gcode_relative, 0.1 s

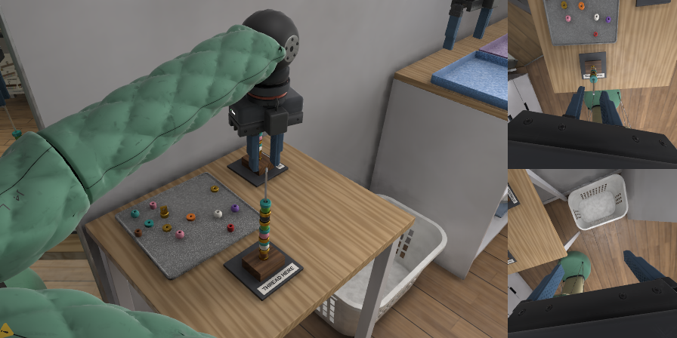R 594 -441 363, 0 0 -100, 0 -100 0, 110. L 579 145 277, 0 1 -100, -21 -98 -1, 29. Base. Camera 106 528 712, 64 -49 -60, -60 -80 1

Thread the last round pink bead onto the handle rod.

T2 G91 G1 X11.5 Y6.7 Z1.9
